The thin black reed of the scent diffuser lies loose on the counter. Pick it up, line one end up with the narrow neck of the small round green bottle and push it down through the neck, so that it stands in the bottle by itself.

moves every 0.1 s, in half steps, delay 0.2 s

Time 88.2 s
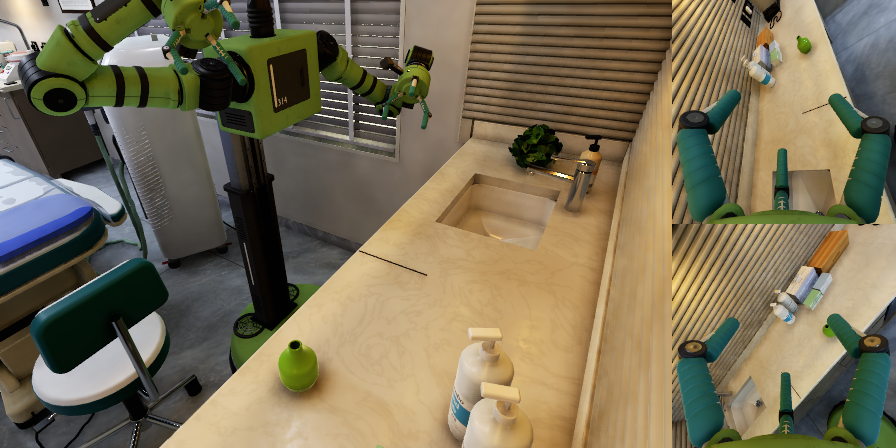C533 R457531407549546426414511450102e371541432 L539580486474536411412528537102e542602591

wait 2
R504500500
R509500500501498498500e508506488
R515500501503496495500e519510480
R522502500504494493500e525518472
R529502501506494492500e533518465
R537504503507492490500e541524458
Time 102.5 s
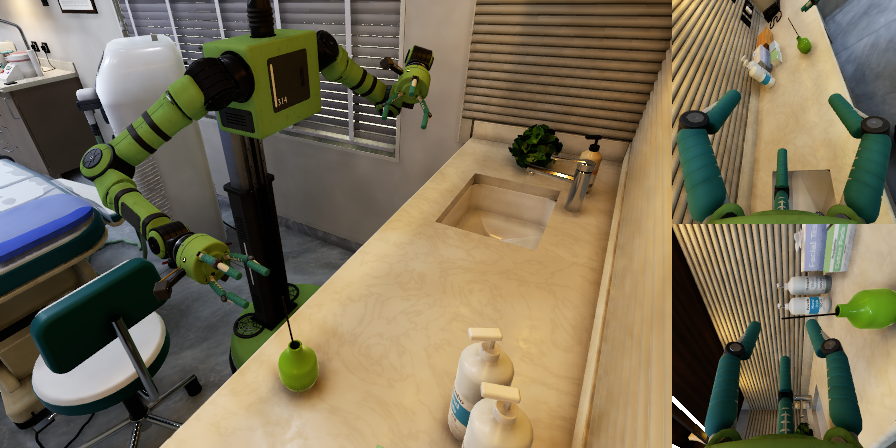C533 R459612374579500439470587460059e365593456 L539580486474536411412528537102e542602591

done
